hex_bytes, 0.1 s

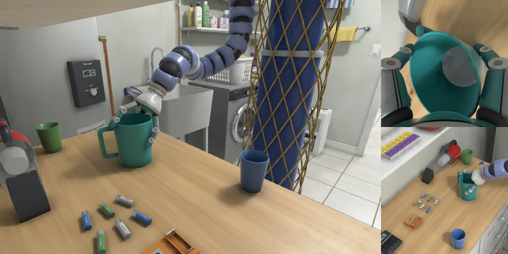R -187 263 620, -49 73 -48, 52 68 52, 120, tips 0 -69 148, 59 33 147, -59 32 147. Camera 362, 0 36 93, 100 -1 0

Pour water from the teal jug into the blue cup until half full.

7F97D67E380080080044B800800800800800800800800800
